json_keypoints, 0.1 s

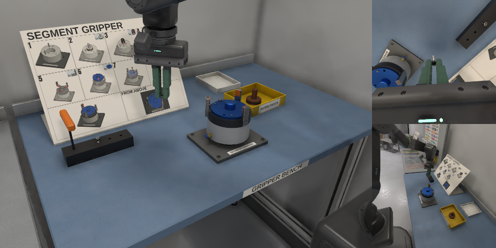R 533 268 160, 1 0 -100, 73 68 1, 9. Base. Camera -38 579 459, 72 -48 -51, -55 -84 1
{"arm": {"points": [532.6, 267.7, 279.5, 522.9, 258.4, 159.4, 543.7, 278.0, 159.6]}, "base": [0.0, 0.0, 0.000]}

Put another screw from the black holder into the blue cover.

{"arm": {"points": [506.3, 226.0, 289.9, 500.9, 217.4, 169.9, 511.6, 234.3, 169.9]}, "base": [-0.1, 0.0, 0.000]}
